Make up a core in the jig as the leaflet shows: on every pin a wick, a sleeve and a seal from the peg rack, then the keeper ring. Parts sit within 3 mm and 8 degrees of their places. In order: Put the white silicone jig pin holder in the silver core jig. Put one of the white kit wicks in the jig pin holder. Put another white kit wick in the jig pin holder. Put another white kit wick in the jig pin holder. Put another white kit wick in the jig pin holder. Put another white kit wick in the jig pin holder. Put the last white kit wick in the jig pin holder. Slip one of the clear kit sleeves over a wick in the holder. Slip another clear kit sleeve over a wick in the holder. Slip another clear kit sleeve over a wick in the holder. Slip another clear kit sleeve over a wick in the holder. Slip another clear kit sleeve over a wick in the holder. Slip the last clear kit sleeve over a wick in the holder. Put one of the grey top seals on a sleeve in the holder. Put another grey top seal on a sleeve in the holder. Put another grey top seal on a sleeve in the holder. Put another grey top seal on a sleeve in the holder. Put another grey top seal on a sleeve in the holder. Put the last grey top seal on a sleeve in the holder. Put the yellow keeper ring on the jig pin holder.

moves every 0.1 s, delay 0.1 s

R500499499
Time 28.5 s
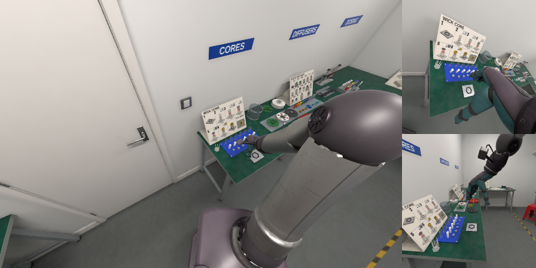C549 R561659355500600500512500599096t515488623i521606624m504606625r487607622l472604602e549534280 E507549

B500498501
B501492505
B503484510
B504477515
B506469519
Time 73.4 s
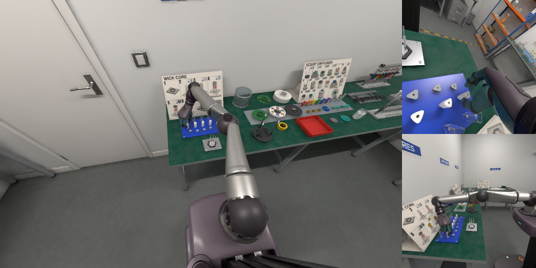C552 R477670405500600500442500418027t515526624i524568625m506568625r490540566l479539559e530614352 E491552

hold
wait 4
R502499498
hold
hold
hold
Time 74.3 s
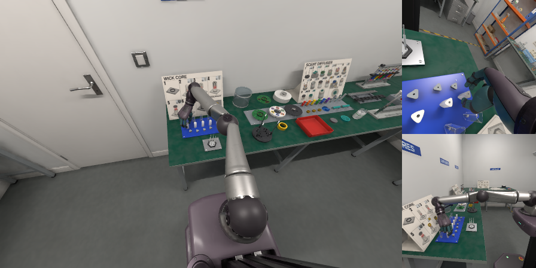C552 R477670405500600500442500418027t515526624i524568625m506568625r490540566l479539559e531614352 E491552

hold
R500499500500499500500t500504500i500496500m500496500
R500499501
R500500501i500495500m500496500
R500500501t500503500i500495500m500496500
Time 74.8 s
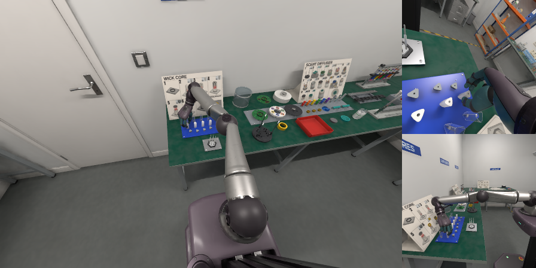C552 R477670406500600500443500418020t515529624i524564625m506564625r490540566l479539559e529614352 E491552

Rt500503500i500495500m500496500
Rt500503500i500495500m500496500
Rt500503500i500495500m500496500
Rt500503500i500495500m500496500
Rt499503500i500495500m500496500
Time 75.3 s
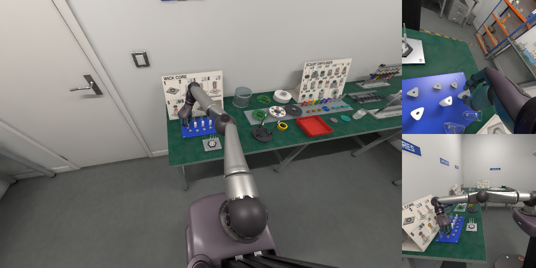C552 R477671406500600500443500418010t516533624i524557626m506558625r490540566l479539559e528615352 E491552

Rt499499500i500494500m501500500
Rt500502499i499499499m500499499
Rt501506498i499499498m500498498r500500497l500501498
Ri499500499m500498499l501500497
Rt501505499r500500497l501501497
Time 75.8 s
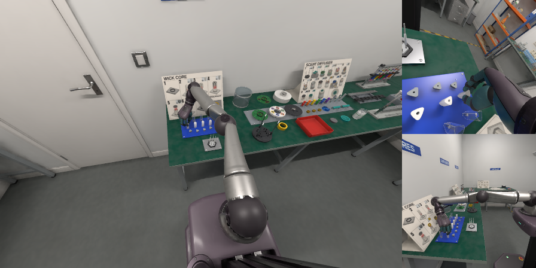C552 R477671406500600500443500418007t515534624i524555625m506557624r490540564l479539558e528615352 E491552

R501498498i500498500m500498500r500500497
R501494499t500503500l500501499
R501488500r500501498
R501482500
R501477500
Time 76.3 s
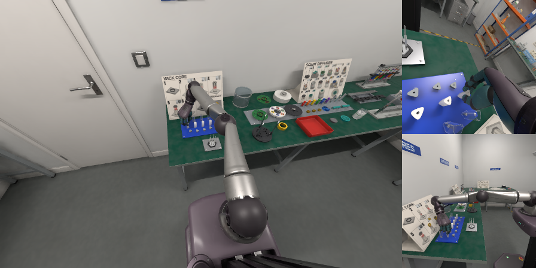C552 R477668406500600500443500418007t515534624i524555626m506557625r490541561l479540556e527613352 E491552

R501475499
R502473498t501505499i499497499m500497499l500500499e502491499
R508471492500504500500e525489500
R516469486500508500500
R526467478500514499500r500500499
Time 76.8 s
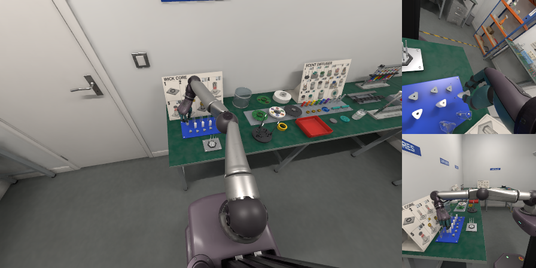C552 R479659405500600500441500420006t516535624i524554626m506557625r490541561l479540555e534609352 E491552

R532466472500519499500t501506498i499497499
R536470468500523500500l500500499
R538476467499525500500m500497499e582484475
R537484466499525500500r499501499e577489470
R536491466499525500500
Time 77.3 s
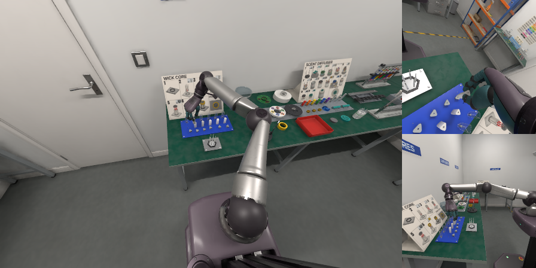C552 R492646394501600500420501440005t516535624i524554626m507557625r490541560l478540554e565600344 E491552

R538496465499525500500
R541499465499525500500
R542499466500525500500
R540499468500524500500
R534500473500522500500e543492456
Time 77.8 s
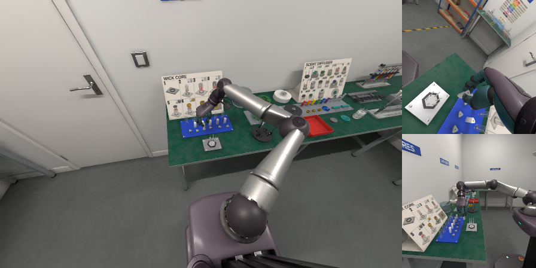C552 R507646381502600500404502471005t516535624i524554626m507557625r490542559l478540554e591595327 E491552

R526502479499518500500
R517505486499512500500
R509507492
R503507496
R500506498
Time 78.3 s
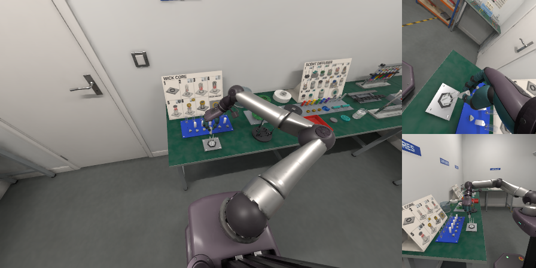C552 R514647375502600498401502487005t516535624i524554625m507557625r490542559l478540554e599594318 E491552

R500504499
hold
hold
Rt500504499m499496498
hold
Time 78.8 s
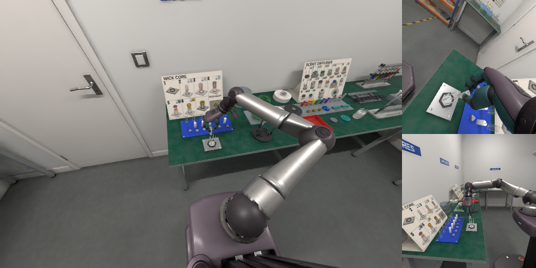C552 R514649375502600498401502487005t516535624i524554625m506556625r490542559l478540554e599595318 E491552

hold
Rm500498499
hold
R498500499
hold
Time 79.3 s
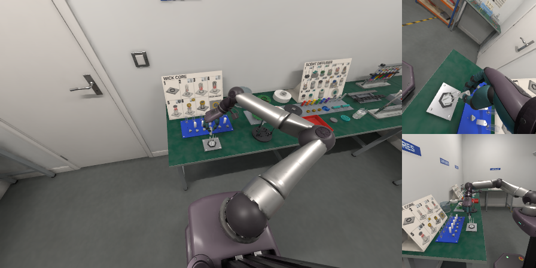C552 R514649375502600498401502487005t516535624i524554625m506556625r490542559l478540554e599595318 E491552

hold
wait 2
R500499498501499500500
R500500498501496501500
R501500498501495501500t499505499
R501501499
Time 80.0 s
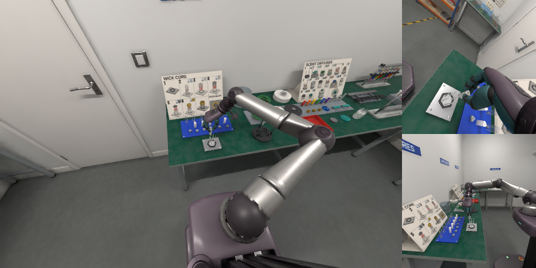C552 R514649375501600499401501485005t516535624i524554625m506556625r490542559l478540554e599596318 E491552

R501502499500497500500
R500503499
R500504499
R499504499500500500500
R499505499
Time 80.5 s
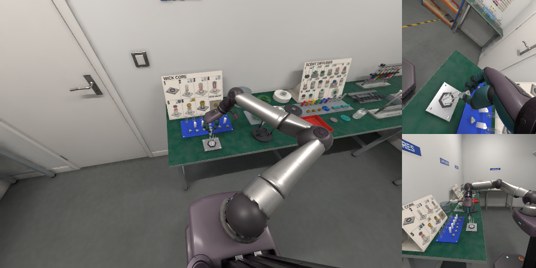C552 R514650375501600499402501482005t515535624i524554625m506556625r490542559l478540554e599597319 E491552

R499506499
R500507498
R500507498
R500507498
R500507499
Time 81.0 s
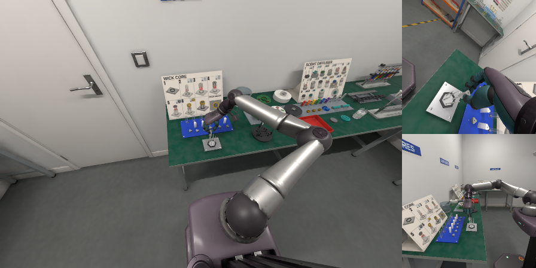C552 R514653375501600499402501482005t515535624i524554625m506556625r490542559l478540554e599598319 E491552

R500507499
R500507499
R500506499
R500506499
R500505499
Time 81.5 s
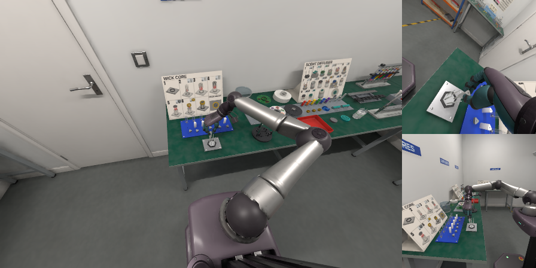C552 R514656375501600499402501482005t515535624i524554625m506556625r490542559l478540554e599599319 E491552

hold
hold
hold
R500500499t501504499i500498500m500499500
Rt500501500i500499500
Rt500499500i500501500m500501500
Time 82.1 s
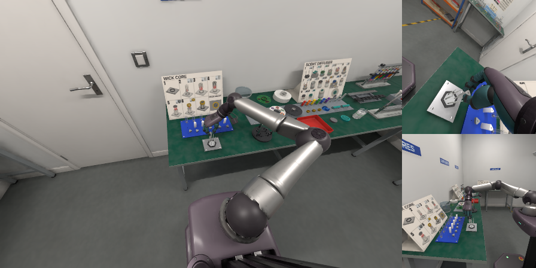C552 R514657375501600499402501482005t515535624i524554626m506556625r490542559l478540554e599599319 E491552

Rt500496500i500503500m500503500
Rt500495500i500506500m500505500
Rt500490500i500515500m500512500r500499503l500500502
Rt500494500i500511499m500509500r500499505
Ri500507500m500505500
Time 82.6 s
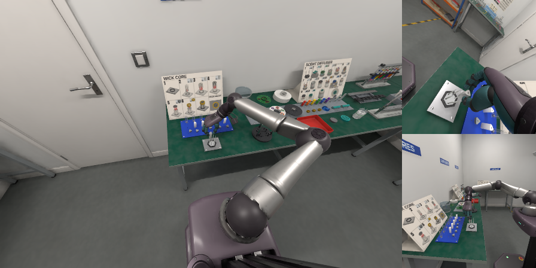C552 R514657375501600499402501482025t515526624i524566625m506567625r490541562l478540555e599599319 E491552

Ri500501500r500499503l500500502
Rr500500502
hold
R500499499r500500501l501500502
hold
R500498499
Rl500499501
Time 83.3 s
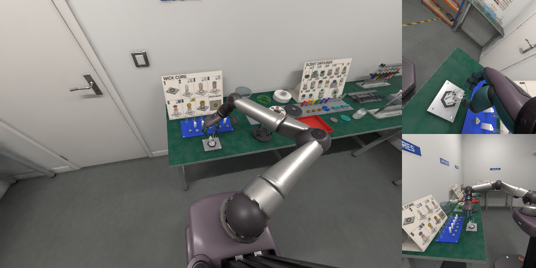C552 R514657375501600499402501482027t515526624i524568625m506567625r490540566l479540559e599599319 E491552

hold
hold
R499496499
R498494501500499500500e498502503
R494494507500494500500
R488495514500488500500
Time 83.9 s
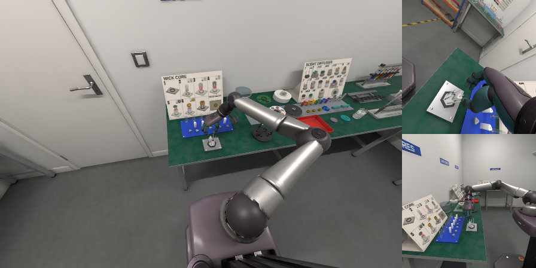C552 R514655376501600499402501480027t515526624i524568625m506567625r490540566l478539559e599599320 E491552

R481497525500483500500
R475499534500479500500
R471500539501477500500
R469500540501476500500e440513546
R468501539501476501500
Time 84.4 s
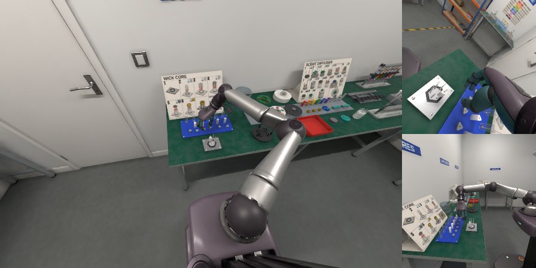C552 R505655389501600500411501455026t515526624i524568625m506567625r490540566l478539559e582603336 E491552

R469503539500476501500
R470507539500476500500
R472511538501476500500
R475515532501476500500
R481518524501477500500
